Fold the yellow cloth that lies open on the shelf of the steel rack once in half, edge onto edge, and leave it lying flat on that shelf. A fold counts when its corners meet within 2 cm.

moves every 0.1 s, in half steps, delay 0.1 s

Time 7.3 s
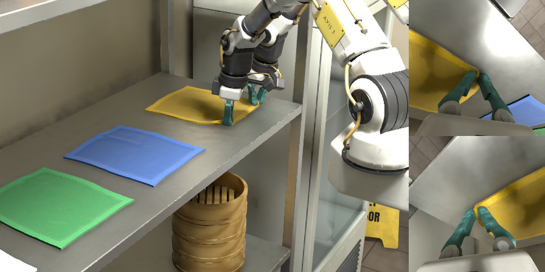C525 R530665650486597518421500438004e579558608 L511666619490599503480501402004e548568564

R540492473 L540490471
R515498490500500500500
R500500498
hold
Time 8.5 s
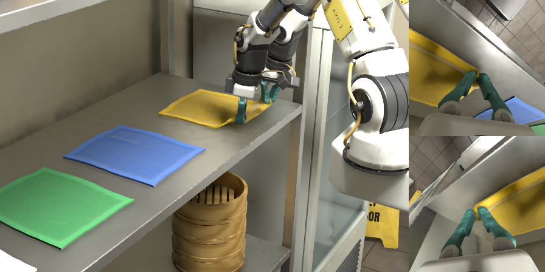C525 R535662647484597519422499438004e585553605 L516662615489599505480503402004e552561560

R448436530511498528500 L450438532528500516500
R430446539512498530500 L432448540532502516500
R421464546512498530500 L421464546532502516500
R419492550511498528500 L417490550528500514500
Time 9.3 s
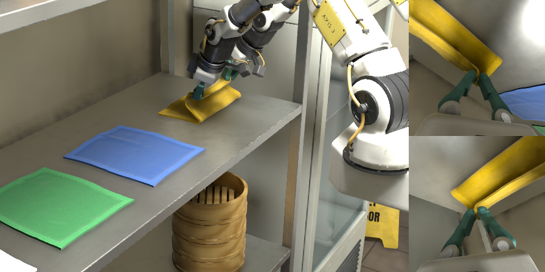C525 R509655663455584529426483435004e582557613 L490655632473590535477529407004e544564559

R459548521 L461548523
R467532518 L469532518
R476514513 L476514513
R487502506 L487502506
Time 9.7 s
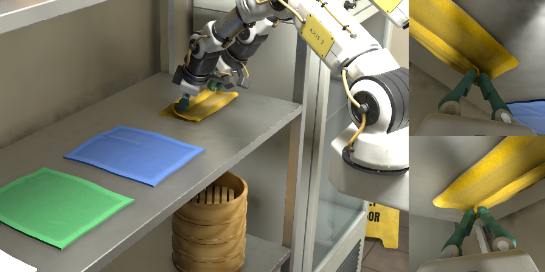C525 R501663668454584529426482435004e575567618 L482663636473589535477529407004e538575563

hold
hold
hold
hold
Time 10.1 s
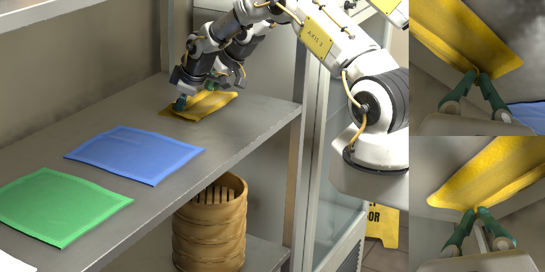C525 R500663668454584529426482435004e573569619 L481663637472589536476530407004e537577564

R502498498500500500528 L500500498500500500528
R502498498
hold
hold
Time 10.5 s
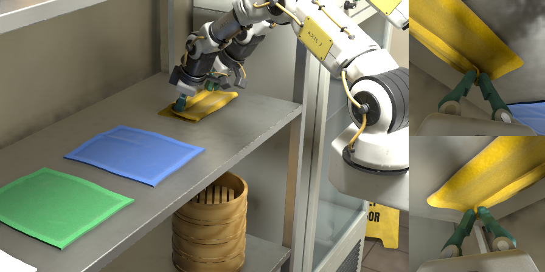C525 R500663668454584529426482435004e573569619 L481663637473589535476530407008e537577564

hold
hold
hold
L502496498
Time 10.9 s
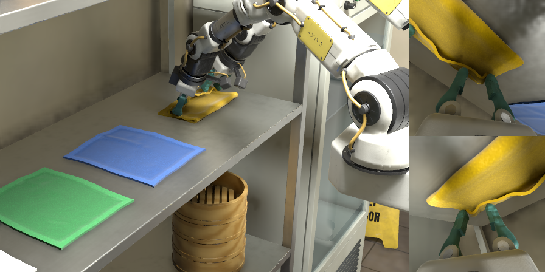C525 R500663668454584529426482435032e573569619 L481663637473589536476530407032e537577564

R500494498 L502492498
R500482498 L500482498
R502468496 L502470496
R518448484 L516450482
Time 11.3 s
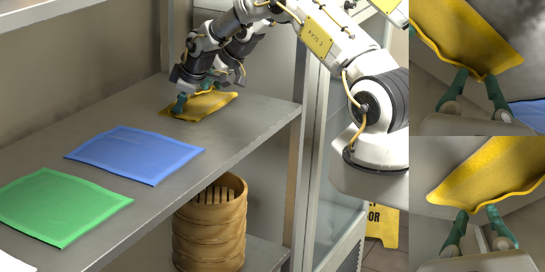C525 R500662669454584529426482435032e574568619 L481662637473589536476530407032e537577564

R536436468 L535436466
R559442451 L557440447
R574460439 L573460433
R581476434 L578476427
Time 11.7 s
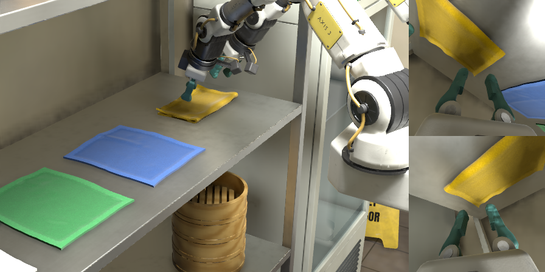C525 R508651662454584529426482435032e581559613 L488651630472589536476530408032e542566558

R581482434 L576482427
R581486434 L576486427
R581488432 L578488425
R586488430 L580488426
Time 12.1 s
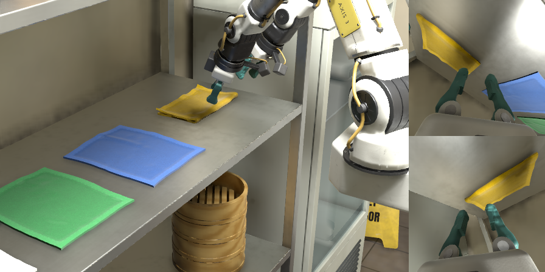C525 R523647650454584529426482435032e592549605 L503648616472589536476530408032e552554549

R583488434 L578488427
R567490446 L564490442
R548492460 L548494456
R527496477 L527496475
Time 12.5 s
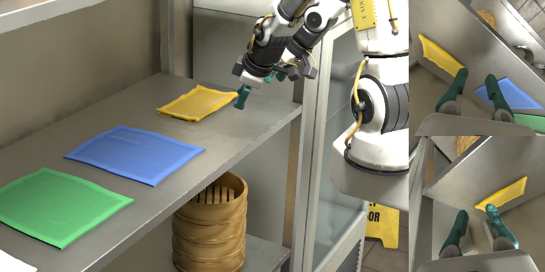C525 R538645638454584529427482435032e605544597 L517645604472589536476530408032e562546538

L511498489
R502500496
L500500498
hold
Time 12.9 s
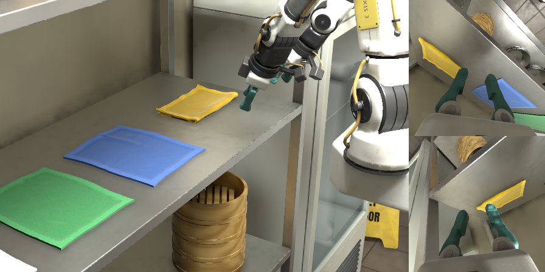C525 R540645637454584529426482435032e609543595 L519645602472589536476530407032e564545535

R502498498
hold
hold
R502498498 L502498498
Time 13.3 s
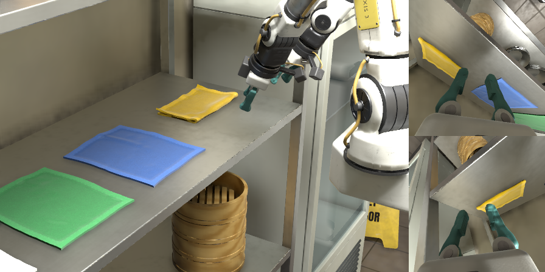C525 R540645637454584529426482435032e609543595 L519645602473589536476530407032e564545535

hold
hold
L502498498
hold
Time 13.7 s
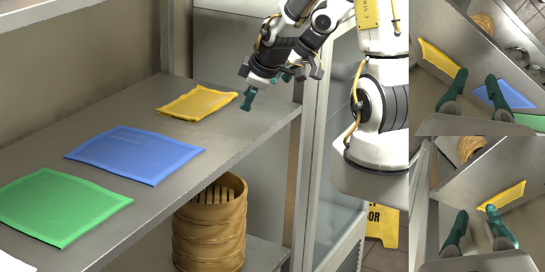C525 R540645637454584529426482435032e609543595 L519645602473589536476530407032e564545535

hold
L502498498
hold
hold
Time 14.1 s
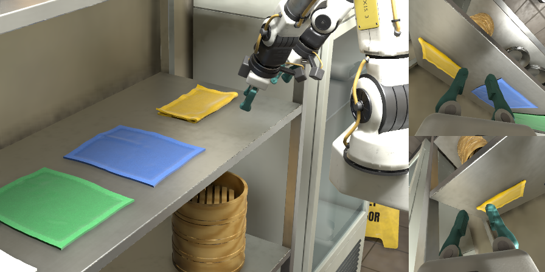C525 R540645637454584529426482435032e609543595 L519645602473589536476530407032e564545535

hold
hold
hold
hold
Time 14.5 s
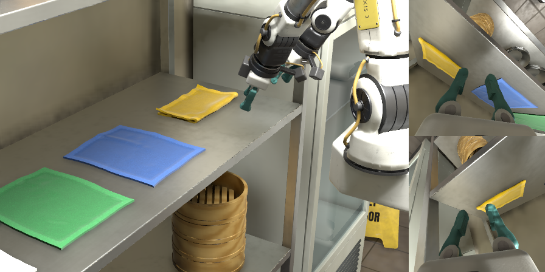C525 R540645637454584529426482435032e609543595 L519645602473589536476530407032e564545535

hold
hold
hold
hold
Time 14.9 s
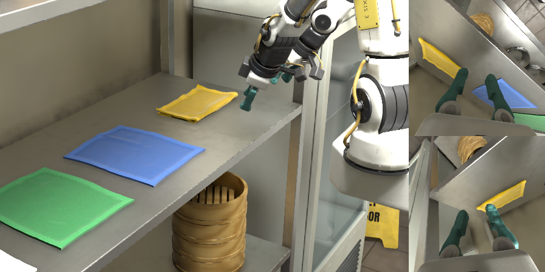C525 R540645637454584529426482435032e609543595 L519645602473589536476530407032e564545535

done
